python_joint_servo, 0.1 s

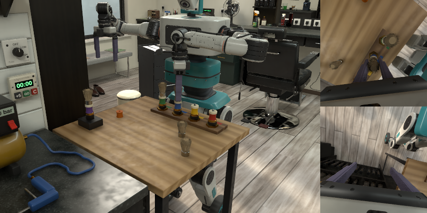R joints 116 100 -86 129 -74 116 -147, 255 -422 180, 0 0 -100, 0 100 0, 128. L joints 93 39 -85 123 96 -94 -149, 352 122 98, 0 0 -100, -80 -60 0, 37. Torso joints 353. Base. Camera 1379 803 542, -74 -56 -37, -61 80 0
right.servo_j([2.020, 1.743, -1.498, 2.250, -1.289, 2.016, -2.573])
right.gripper.move(0.128)
left.servo_j([1.623, 0.673, -1.487, 2.145, 1.668, -1.644, -2.596])
left.gripper.move(0.037)
torso.move(0.353)
base.move(0.000, 0.000, 0.000)

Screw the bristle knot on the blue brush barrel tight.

right.servo_j([2.020, 1.742, -1.497, 2.249, -1.288, 2.016, -2.573])
left.servo_j([1.614, 0.675, -1.482, 2.143, 1.663, -1.647, -2.802])
left.gripper.move(0.033)
